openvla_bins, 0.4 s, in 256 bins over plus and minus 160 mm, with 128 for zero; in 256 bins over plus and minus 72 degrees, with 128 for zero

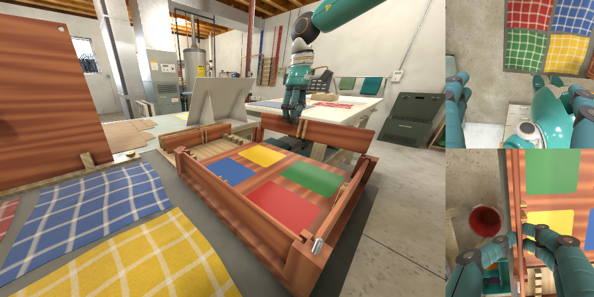R 225 -94 471, 2 94 33, -77 23 -60, 2, tips 0 -10 144, 12 9 146, -12 9 146. L -363 -197 -218, 0 91 42, 75 -28 61, 126, tips 0 75 145, 12 -74 147, -12 -74 147. Base. Head -42 25. Camera 255, 0 -91 -42

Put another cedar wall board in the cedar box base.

128 131 129 128 128 127 0 128 128 128 128 128 128 128 128 128 128 128 128 128 128 128 255 128 128 128 128 128 128 128 128 128 128 128 128 128 128
